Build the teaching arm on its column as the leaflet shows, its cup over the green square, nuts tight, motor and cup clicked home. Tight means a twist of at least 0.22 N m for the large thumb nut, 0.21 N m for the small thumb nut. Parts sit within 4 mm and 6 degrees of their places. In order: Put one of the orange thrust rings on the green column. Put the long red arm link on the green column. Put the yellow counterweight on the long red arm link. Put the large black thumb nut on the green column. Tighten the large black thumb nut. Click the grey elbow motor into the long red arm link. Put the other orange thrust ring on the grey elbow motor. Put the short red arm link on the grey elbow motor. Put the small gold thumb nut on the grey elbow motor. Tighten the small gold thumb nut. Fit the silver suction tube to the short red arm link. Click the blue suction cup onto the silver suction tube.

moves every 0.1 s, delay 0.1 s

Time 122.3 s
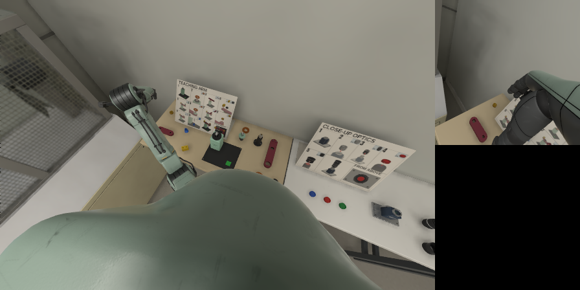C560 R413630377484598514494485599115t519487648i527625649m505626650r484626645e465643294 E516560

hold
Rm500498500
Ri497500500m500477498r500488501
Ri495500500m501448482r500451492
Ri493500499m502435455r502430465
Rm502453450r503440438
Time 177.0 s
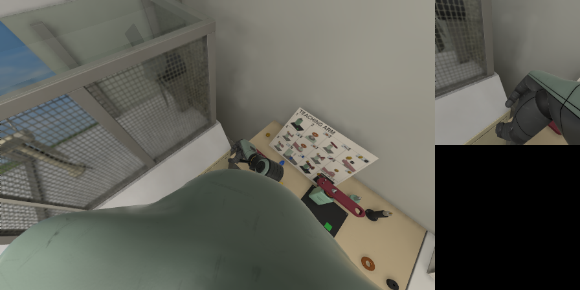C560 R518661330450586512526501597022t519527649i520585650m508553590r487548580e497663239 E516560

B500500452
B500500457
B500500462
B500500467
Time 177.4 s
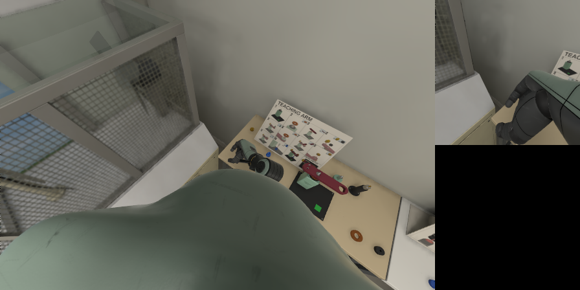C560 R518661330450586512526501597022t519527649i520585650m508553590r487548580e497663239 E516560

B500500471
B500500476
R499500500 B500500482
B500500488
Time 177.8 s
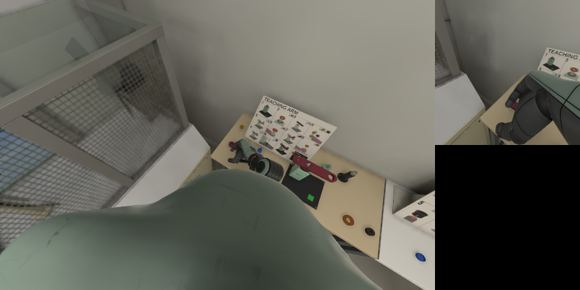C560 R518661330450586512526501597022t519527649i520585650m508553590r487548580e497663239 E516560

B500500494
hold
hold
R507505500501499505500
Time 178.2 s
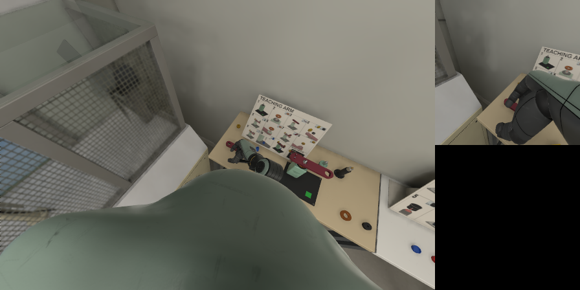C560 R518661330450586512526501597022t519527649i520585650m508553590r487548580e497663239 E516560

R514511500502497510500
R520515500502496514500
R524517501503496516500
R525518501504495517500
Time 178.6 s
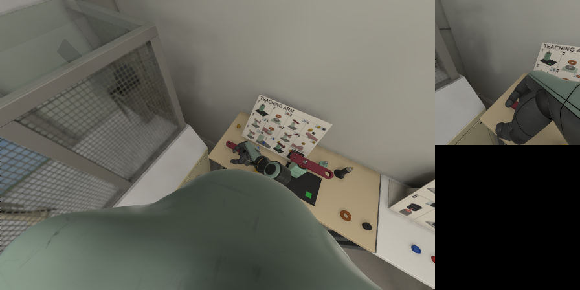C560 R522665330439578512522502598022t519527649i520585650m508553590r487548580e499664242 E516560

R526519500503495516500
R529521500502495512500
R533524501501493507500
R537527501500491502500
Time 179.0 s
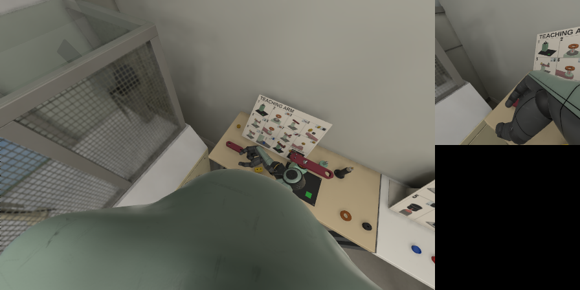C560 R534673330421561511514501599022t519527649i520585650m508553590r487548580e508664249 E516560

R540529502500491498500
R538527502500492494500
R533523501500493490500
R525518500500494485500
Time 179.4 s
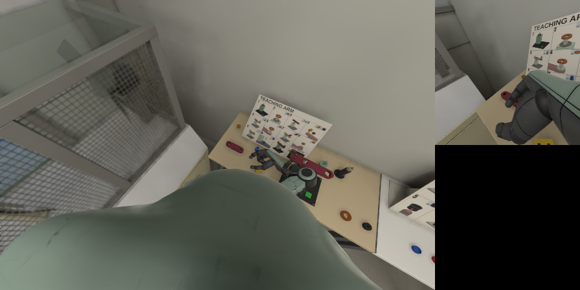C560 R550685330421561500500500600022t519527649i520585650m508553590r487548580e524661257 E516560

R520514500501495482500
R517512500501496481500
R516512500501496482500
R515512501502496482500
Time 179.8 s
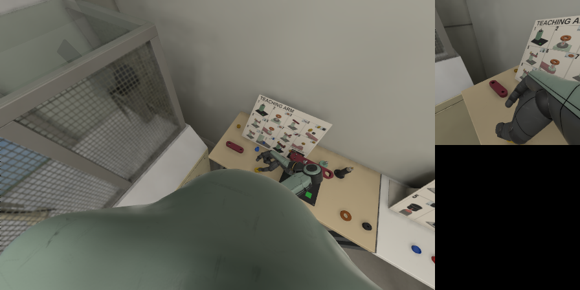C560 R561693330438578495492500600022t519527649i520585650m508553590r487548580e529659260 E516560

R514512501502496484500
R509514500501497489500
R505516500500499495500
R502511500500500498500
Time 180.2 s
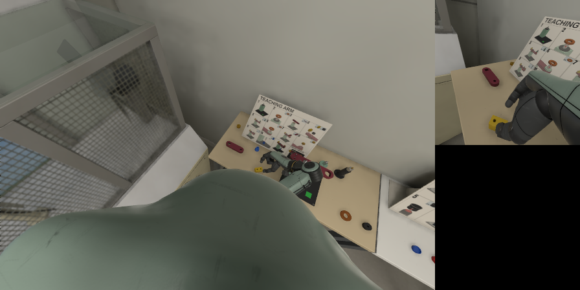C560 R568699330457590494486500599022t519527649i520585650m508553590r487548580e528660260 E516560

hold
hold
hold
R496510499500501500500
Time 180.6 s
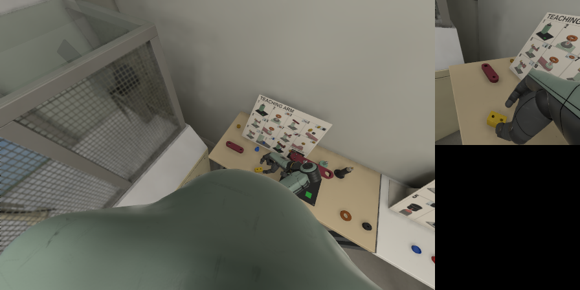C560 R568702330458591494486500599022t519527649i520585650m508553590r487548580e528660260 E516560

R492519498
R491521498500501500500
R493518499
R495511499
